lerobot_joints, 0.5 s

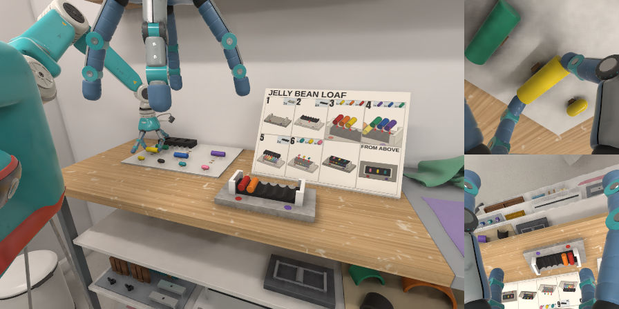R joints 109 29 -58 92 111 -106 2, 354 -2 327, 0 0 -100, 0 100 0, 126, tips 0 -73 123, 72 0 123, 0 72 123, -72 0 123. L joints 22 123 -76 103 -55 40 -55, 188 669 36, 0 0 -100, 88 -48 0, 51, tips 0 33 123, 103 0 101, 0 -32 123, -104 0 100. Torso joints 455. Base. Camera 381 -248 348, 13 92 -37, 99 -14 -1
{"right_j1.pos": 108.5, "right_j2.pos": 28.7, "right_j3.pos": -57.8, "right_j4.pos": 91.9, "right_j5.pos": 111.2, "right_j6.pos": -106.1, "right_j7.pos": 2.0, "right_grip.pos": 100, "right_thumb_x.pos": 0.0, "right_thumb_y.pos": -72.6, "right_thumb_z.pos": 123.2, "right_index_x.pos": 72.4, "right_index_y.pos": 0.0, "right_index_z.pos": 123.3, "right_middle_x.pos": 0.0, "right_middle_y.pos": 72.4, "right_middle_z.pos": 123.3, "right_ring_x.pos": -72.4, "right_ring_y.pos": 0.0, "right_ring_z.pos": 123.3, "left_j1.pos": 22.4, "left_j2.pos": 123.2, "left_j3.pos": -75.5, "left_j4.pos": 102.6, "left_j5.pos": -54.8, "left_j6.pos": 40.3, "left_j7.pos": -55.1, "left_grip.pos": 41, "left_thumb_x.pos": 0.0, "left_thumb_y.pos": 32.6, "left_thumb_z.pos": 122.9, "left_index_x.pos": 103.5, "left_index_y.pos": 0.0, "left_index_z.pos": 100.9, "left_middle_x.pos": 0.0, "left_middle_y.pos": -32.2, "left_middle_z.pos": 123.4, "left_ring_x.pos": -104.0, "left_ring_y.pos": 0.0, "left_ring_z.pos": 100.2, "t1.pos": 454.5, "forward.pos": 0.0, "left.pos": 0.0, "turn_left.pos": 0.0}

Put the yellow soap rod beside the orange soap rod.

{"right_j1.pos": 108.6, "right_j2.pos": 28.7, "right_j3.pos": -57.9, "right_j4.pos": 91.8, "right_j5.pos": 111.2, "right_j6.pos": -106.1, "right_j7.pos": 2.0, "right_grip.pos": 100, "right_thumb_x.pos": 0.0, "right_thumb_y.pos": -72.5, "right_thumb_z.pos": 123.2, "right_index_x.pos": 72.3, "right_index_y.pos": 0.0, "right_index_z.pos": 123.3, "right_middle_x.pos": 0.0, "right_middle_y.pos": 72.3, "right_middle_z.pos": 123.3, "right_ring_x.pos": -72.3, "right_ring_y.pos": 0.0, "right_ring_z.pos": 123.3, "left_j1.pos": 24.6, "left_j2.pos": 126.1, "left_j3.pos": -62.6, "left_j4.pos": 111.0, "left_j5.pos": -62.4, "left_j6.pos": 49.2, "left_j7.pos": -54.3, "left_grip.pos": 29, "left_thumb_x.pos": 0.0, "left_thumb_y.pos": 24.7, "left_thumb_z.pos": 120.6, "left_index_x.pos": 103.9, "left_index_y.pos": 0.0, "left_index_z.pos": 100.6, "left_middle_x.pos": 0.0, "left_middle_y.pos": -19.6, "left_middle_z.pos": 120.2, "left_ring_x.pos": -105.7, "left_ring_y.pos": 0.0, "left_ring_z.pos": 98.4, "t1.pos": 454.6, "forward.pos": 0.2, "left.pos": 0.0, "turn_left.pos": 0.0}
